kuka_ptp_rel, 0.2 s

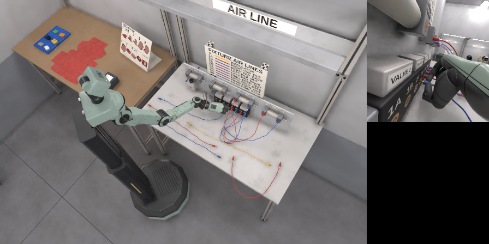R joints -17 28 44 -79 -52 126, 798 46 47, 63 -13 -77, 41 -78 47, 0, tips 21 42 128, 25 67 131, 8 54 75, -14 51 67. Torso joints 805. Base. Camera 255 -1001 1925, 9 51 -86, 90 -41 -15

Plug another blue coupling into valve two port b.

PTP_REL {A1 -0.07, A2 0.85, A3 -1.65, A4 -0.60, A5 0.06, A6 0.98}
SET_index({index_x 0.3, index_y -1.0, index_z -0.5})
